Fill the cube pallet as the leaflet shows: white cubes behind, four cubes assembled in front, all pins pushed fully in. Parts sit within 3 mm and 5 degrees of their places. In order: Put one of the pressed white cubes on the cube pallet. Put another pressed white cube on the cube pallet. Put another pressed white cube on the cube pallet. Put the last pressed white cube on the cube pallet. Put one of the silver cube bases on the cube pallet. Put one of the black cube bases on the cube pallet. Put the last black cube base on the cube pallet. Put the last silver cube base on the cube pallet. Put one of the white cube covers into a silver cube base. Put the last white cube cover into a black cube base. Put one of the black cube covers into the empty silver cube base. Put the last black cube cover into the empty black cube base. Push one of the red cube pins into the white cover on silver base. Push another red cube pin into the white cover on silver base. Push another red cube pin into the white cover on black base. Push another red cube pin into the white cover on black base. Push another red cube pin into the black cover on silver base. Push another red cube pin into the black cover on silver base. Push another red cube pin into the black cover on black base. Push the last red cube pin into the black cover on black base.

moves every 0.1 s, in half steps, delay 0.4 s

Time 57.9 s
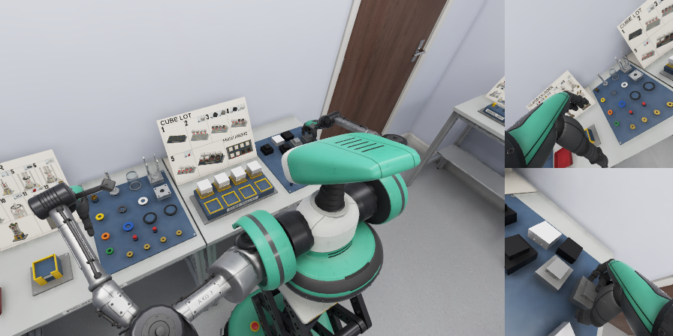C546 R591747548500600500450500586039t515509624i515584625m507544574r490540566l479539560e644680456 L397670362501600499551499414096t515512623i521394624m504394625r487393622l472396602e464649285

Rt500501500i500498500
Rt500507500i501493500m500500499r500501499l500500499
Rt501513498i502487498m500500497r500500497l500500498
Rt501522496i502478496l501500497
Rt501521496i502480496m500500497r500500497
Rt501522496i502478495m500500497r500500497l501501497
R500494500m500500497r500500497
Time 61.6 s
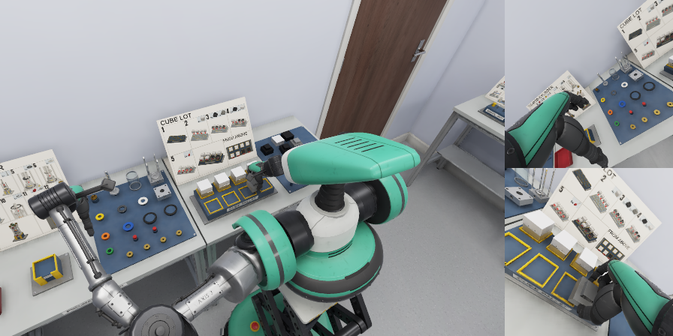C546 R514730449501600500449500586028t515517624i515576625m507545563r490543556l478542551e602687465 L397670362501600499551499414096t515512623i521394624m504394625r487393622l472396602e464649285

R410496451e412496452
R421500456e424494453
R445510471e450488468
R471522486e474484485
R490520498e491490496
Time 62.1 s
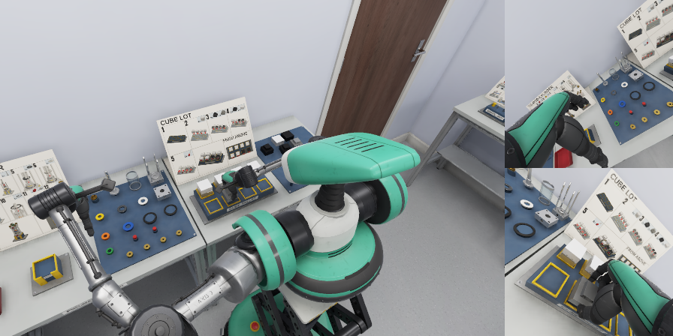C546 R491730436501600500449500586028t515517624i515576625m507545563r490543556l478542551e574687456 L397670362501600499551499414096t515512623i521394624m504394625r487393622l472396602e464649285

R497508501
hold
hold
hold
hold
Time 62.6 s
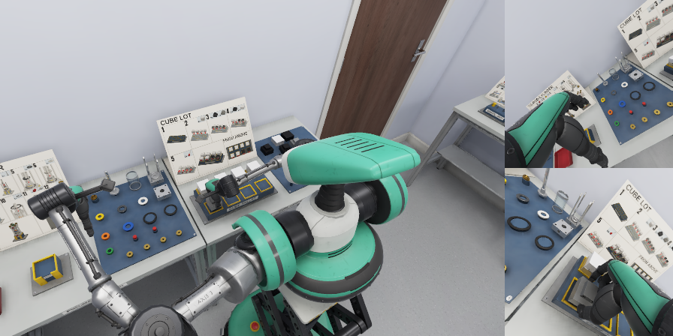C546 R475733428501600500449500586028t515517624i515576625m507545563r490543556l478542551e562684449 L397670362501600499551499414096t515512623i521394624m504394625r487393622l472396602e464649285

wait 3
R498500499500502500500
R497504501
R497510501499502502500
R500512500
R500512500
R500510500
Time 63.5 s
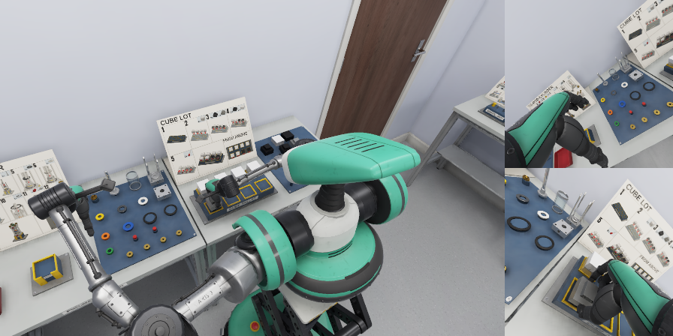C546 R475734428500600500449500586028t515517624i515576625m507545563r490543556l478542551e562685449 L397670362501600499551499414096t515512623i521394624m504394625r487393622l472396602e464649285

R500506500
hold
hold
R501500498t500511499i501489499
Rt499500500i500499500
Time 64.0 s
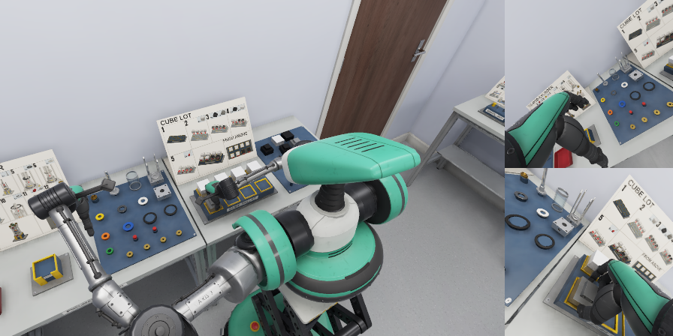C546 R475737428500600500450500587028t515517624i515576625m507545563r490543556l478542551e562686448 L397670362501600499551499414096t515512623i521394624m504394625r487393622l472396602e464649285

Rt500499500i500501500
Rt500498500i500501500
Rt500498500i500501500
Rt500497500i500502500
Rt501494500i501506500m500499504r500499504l500498503
Rt501495500m500499506l500499503
